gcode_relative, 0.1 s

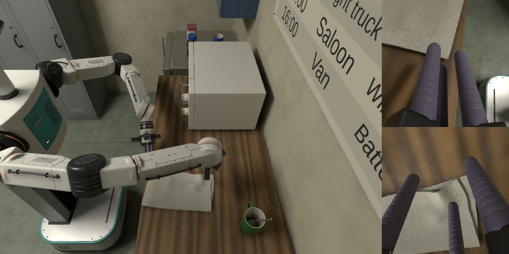R 801 -111 929, 2 34 -94, 90 41 17, 69. L 547 -75 903, 12 -81 -57, -95 -26 18, 24. Camera 725 -676 1842, 1 66 -75, 100 -1 0

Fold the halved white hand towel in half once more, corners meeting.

G4 P0
